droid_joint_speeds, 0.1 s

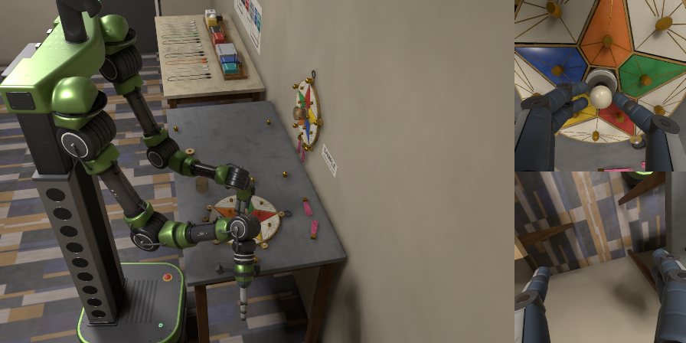R joints 20 17 102 -38 -101 -123, 520 -451 972, 0 0 -100, 0 100 0, 126, tips 0 -75 146, 12 74 147, -12 74 147. L joints -32 18 82 -40 -102 -90, 535 19 863, 1 -2 -100, 42 91 -1, 30, tips 0 24 145, 12 -24 146, -12 -23 146. Torso joints 668. Base. Camera 487 -1216 2110, 6 76 -64, 100 -4 4

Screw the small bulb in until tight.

[0.00, 0.00, 0.00, 0.00, 0.00, 0.00, 0.00, 0.000, 0.000, 0.000, 0.000, 0.000, 0.000, 0.000, 0.000, 0.000, -0.01, -0.01, 0.02, 0.00, 0.00, 0.06, 0.76, 0.000, 0.000, 0.000, 0.000, 0.000, 0.000, 0.000, 0.000, 0.000, 0.000, 0.000, 0.000, 0.00]
